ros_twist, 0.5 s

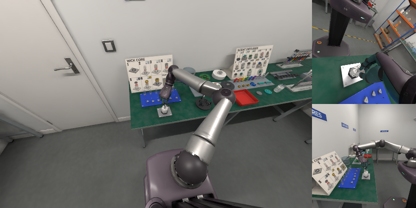R 510 -12 890, -3 -1 -100, -78 63 1, 4, tips 16 38 125, 24 57 125, 6 58 125, -10 41 61, -21 40 56. Base. Head -9 52. Camera 17 141 1517, 61 -9 -79, -15 -99 0

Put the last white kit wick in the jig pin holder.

twist: {linear: {x: 0.000, y: 0.000, z: 0.000}, angular: {x: 0.00, y: 0.00, z: 0.00}}
gripper: {position: 0.011}
thumb: {thumb_x: -0.001, thumb_y: -0.018, thumb_z: 0.002}
index: {index_x: 0.003, index_y: 0.012, index_z: 0.000}
middle: {middle_x: 0.000, middle_y: 0.014, middle_z: 0.001}
ring: {ring_x: 0.000, ring_y: 0.000, ring_z: 0.000}
little: {little_x: 0.000, little_y: 0.000, little_z: 0.000}
cmd_vel: {linear: {x: 0.000, y: 0.000}, angular: {z: 0.000}}
head: {pan: 0.00, tilt: 0.00}
